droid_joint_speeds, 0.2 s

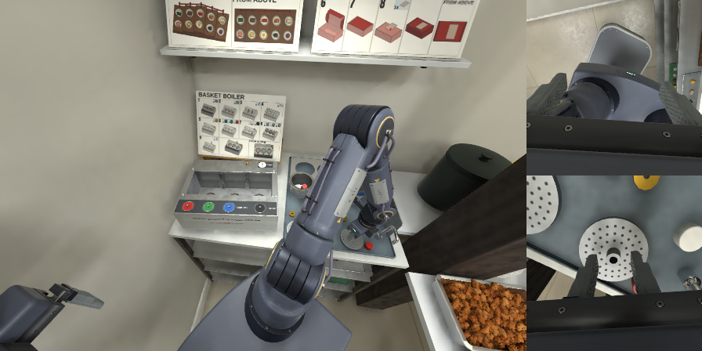R joints 74 26 -36 114 43 31 -122, -21 -544 45, 0 0 -100, -31 -95 0, 38. L joints -42 -12 -4 113 -16 91 60, 250 156 382, 0 0 -100, 34 -94 0, 110. Torso joints 592. Base. Head -47 48. Camera 24 -59 764, 46 -49 -74, -73 -68 0

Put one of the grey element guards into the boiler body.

[0.12, 0.13, 0.14, -0.03, 0.15, -0.07, -0.11, 0.65, 0.00, 0.00, 0.00, 0.00, 0.00, 0.00, 0.00, 0.00, 0.000, 0.000, 0.000, 0.00, 0.00, 0.00]
